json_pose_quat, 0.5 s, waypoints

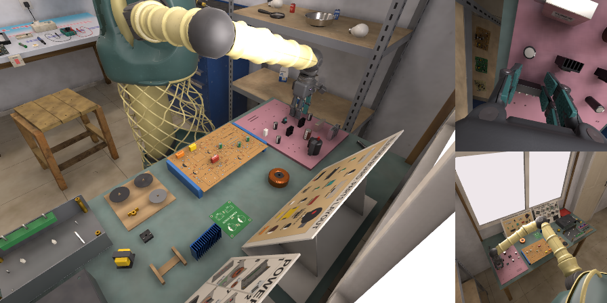R 733 -215 30, 0 0 -100, -55 -84 0, 45. Base. Camera 644 -1177 629, -18 71 -68, 97 24 0
{"arm": {"position": [0.733, -0.215, 0.030], "rotation": [0.001, -0.958, 0.287, 0.001], "gripper": 0.045}, "base": [0.000, 0.000, 0.000]}

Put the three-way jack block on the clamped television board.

{"arm": {"position": [0.725, -0.221, 0.073], "gripper": 0.039}}
